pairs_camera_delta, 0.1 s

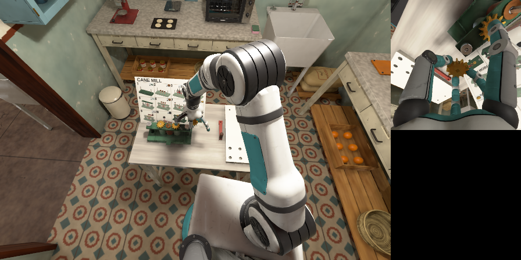R -12 -43 915, 0 50 87, 21 -85 49, 42, tips 0 -25 145, 89 -29 145, 19 26 146, -19 25 146, -89 -29 145. Base. Camera 926, 0 -50 -87

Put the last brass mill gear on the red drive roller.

position x=-50 y=-10 z=-2 rotation rx=+0.5 ry=-1.7 rz=-2.6 grip=-15 thumb thumb_x=+0 thumb_y=+9 thumb_z=-4 index index_x=+0 index_y=+0 index_z=+0 middle middle_x=-10 middle_y=-6 middle_z=-4 ring ring_x=+11 ring_y=-8 ring_z=-5 little little_x=+0 little_y=+0 little_z=+0 | base forward=+0 left=+0 turn_left=+0.0
